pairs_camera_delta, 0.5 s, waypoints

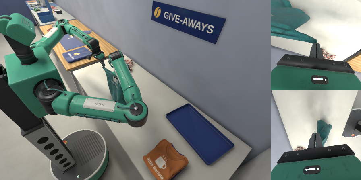R -74 -65 964, 18 59 79, -65 67 -35, 4. L -278 -219 1191, 21 63 75, -71 -42 56, 2. Base. Camera 950, 0 -73 -69

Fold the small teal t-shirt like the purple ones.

R: position x=-22 y=+51 z=+21 rotation rx=-2.9 ry=-2.2 rz=+1.5 grip=-4 | L: position x=-15 y=+70 z=+30 rotation rx=-1.9 ry=-3.2 rz=+2.0 grip=-2 | base forward=+0 left=+0 turn_left=+0.0
